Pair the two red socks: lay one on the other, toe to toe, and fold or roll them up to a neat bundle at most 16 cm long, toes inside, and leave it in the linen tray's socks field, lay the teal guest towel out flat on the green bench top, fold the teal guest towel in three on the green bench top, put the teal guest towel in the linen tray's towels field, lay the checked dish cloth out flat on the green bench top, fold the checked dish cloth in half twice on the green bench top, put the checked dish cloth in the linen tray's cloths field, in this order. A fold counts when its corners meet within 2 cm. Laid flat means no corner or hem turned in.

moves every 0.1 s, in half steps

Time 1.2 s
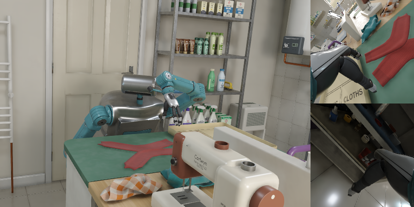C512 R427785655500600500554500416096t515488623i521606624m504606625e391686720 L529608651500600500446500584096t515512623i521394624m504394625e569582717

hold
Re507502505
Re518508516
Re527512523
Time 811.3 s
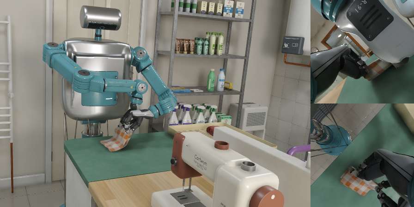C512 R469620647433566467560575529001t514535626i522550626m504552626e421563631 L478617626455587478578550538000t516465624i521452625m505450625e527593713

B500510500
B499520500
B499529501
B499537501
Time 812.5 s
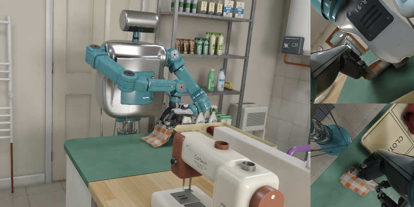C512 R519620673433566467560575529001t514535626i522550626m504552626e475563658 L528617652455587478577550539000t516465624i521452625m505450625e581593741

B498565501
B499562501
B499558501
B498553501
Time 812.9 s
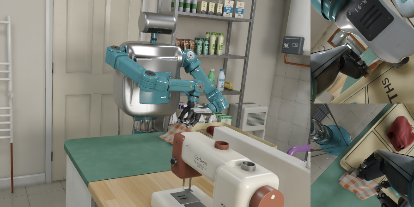C512 R548620687433566466559575529001t514535626i522550626m504552626e500563670 L557617666455587478577550539000t516465624i521452625m505450625e606593753

B498547501
B499539500
B499531500
B499522500
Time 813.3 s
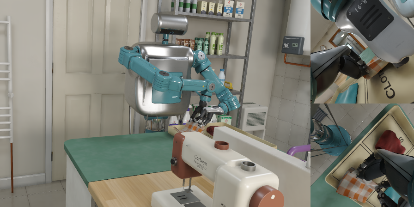C512 R564620696433566466559575530001t514535626i522550626m504552626e516563679 L573617675455587478577550539000t516465624i521452625m505450625e622593762

B500513501
hold
hold
hold
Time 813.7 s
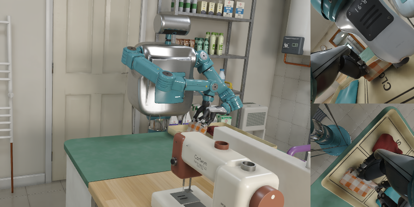C512 R567620697433566466559575530001t514535626i522550626m504552626e520563680 L576617676455587478577550539000t516465624i521452625m505450625e625593764

hold
hold
L500500500
hold
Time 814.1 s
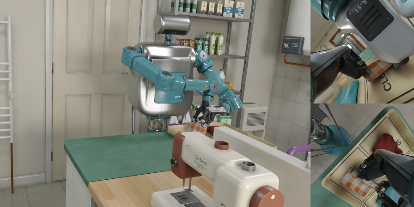C512 R567620697433566466559575530001t514535626i522550626m504552626e519563680 L576617676455587478577550539000t516465624i521452625m505450625e625593763

hold
R502502501 L502502501
R506508501502500496500 L504508504501500498500
R512514504503500495500 L508516506503500495500
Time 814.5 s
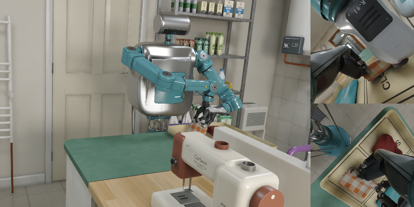C512 R568621697434568467561574530001t514535626i522550626m504552626e520563680 L577619677456587478578549540000t516465624i521452625m505450625e625593764

R513516504504502493500 L511520505503502495500
R513516506504502493500 L510518503503502495500
R512514504504502493500 L507516504503502495500
R509514504506500492500 L507516504503502495500
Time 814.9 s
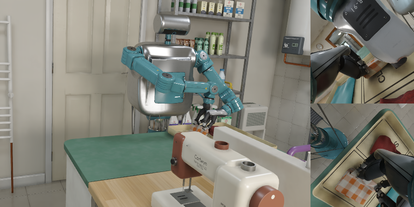C512 R571624698438572469565570531001t514535626i522550626m504552626e519565681 L579623678460589480580545539000t516465624i521452625m505450625e625593764

R507514504506500492500 L507516504503500495500
R507514504504500493500 L504516504503500495500
R507514504504500493500 L504516504503500495500
R506512505504500493500 L507514504502500496500
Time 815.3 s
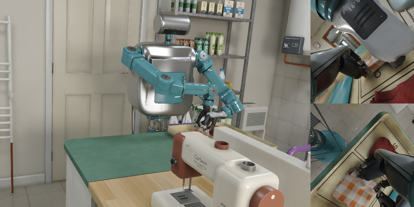C512 R573628699442576472568565534001t514535626i522550626m504552626e518567681 L580626678463591482582541540000t516465624i521452625m505450625e625593764

R504512504504500493500 L504514504502500496500
R505512503504500491500 L504512504502500496500
R505510503504500491500 L503512504503500495500
R503508504504500493500 L502512501
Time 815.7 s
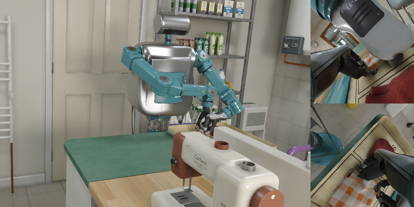C512 R574630700446580474572560536001t514535626i522550626m504552626e516569680 L581629679466592483583538541000t516465624i521452625m505450625e625593765

R501506503 L500506500501500498500
hold
L500500500
hold
Lt501484495i499510496m500504498
R500498500t502511497i499497499m500500499 L500498500t501490497i500503498m500499499
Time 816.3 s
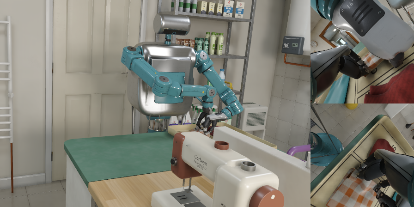C512 R574631700447581474572559536001t514535626i522550626m504552626e516569680 L581629679466593483583538541000t516465624i521452625m504450625e625593764

R501496503t501500498i499510501m500509499 L502496501t500500499i500490501m500490500
R501496503t501492499i499515500m500515500 L502494501t499507500i500483502m500488500
R504494502t501490499i499516500m500514500 L502492501t500510500i499482501m500485501
R504490502i500511499 L504492502i500485500
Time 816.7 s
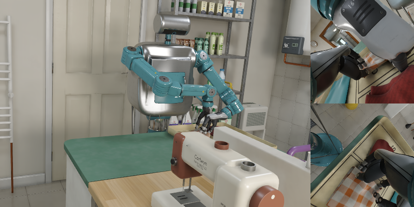C512 R574630701447581474572559536014t515532624i521560626m504562625e516569680 L582628679466593483583538541011t515467624i521442626m504440624e626592765

R505488503t500496500i500505499m500503500 L504490502t500504501i500493499
R509484504i500501499 L505482503t500501500i500498499
R514476507 L509476504
R516468508 L511470505
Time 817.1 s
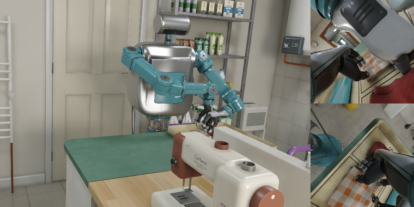C512 R576626702447581474572559536027t515526624i521568625m504568625e518567681 L583625680466593483583538541026t515474624i521433625m504433625e627591765

R512464508501502498500 L513466506501500498500
R499460502504504491500 L517464506503496495500
R489454495505504485500e469476458 L521464508504494491500
R478450489509504482500e456468445 L526462511505494489500
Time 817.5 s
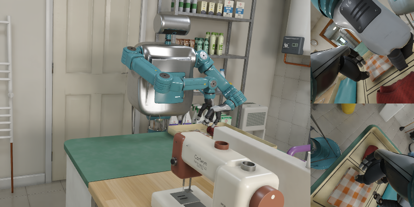C512 R577617702452585477577553536027t515526624i521568625m504568625e516563677 L587617682470594484583534543026t515474624i521433625m504433625e631587767

R470448488510506480500 L530462511507494490500
R467454486510506480500e439506456 L534466508507494490500
R465464485509506482500 L533468505505494489500
R463474484508508484500 L531472504504492491500
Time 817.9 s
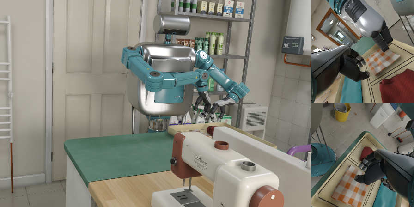C512 R570608700464592485585539535027t515526624i521568625m504568625e503563667 L594610683479597487584525549026t515474624i521433625m504433625e636582767

R461480480508508484500 L531476504505490494500
R455482478507508486500 L529478501504490496500
R451482473505508485500 L529478501504492496500
R446484469505508485500 L529480501505492494500
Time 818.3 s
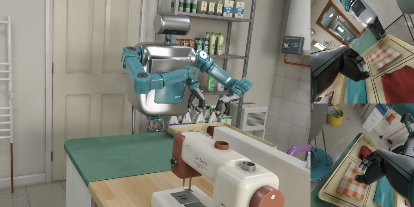C512 R563604696474596490591528532027t515526624i521568625m504568625e488565662 L600605684483598489581520555026t515474624i521433625m504433625e639578768

R441488466505506485500 L527480500505490494500
R438490463505506485500 L527482500504490493500
R435490459505508485500 L527484500503492495500
R433492460505508485500 L528486498504492496500
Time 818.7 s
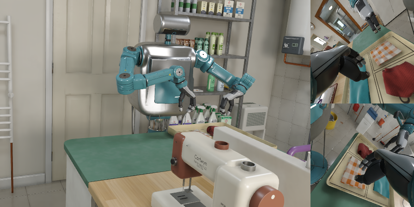C512 R549601688487599495595513527027t515526624i521568625m504568625e466566659 L607601684489599491578515561026t515474624i521433625m504433625e641575768

R427494462507508486500 L528486498505490494500
R424498456507508486500 L527488500505490494500
R426500455504506487500 L523490503504492496500
R452502470502504492500 L514494503502494496500
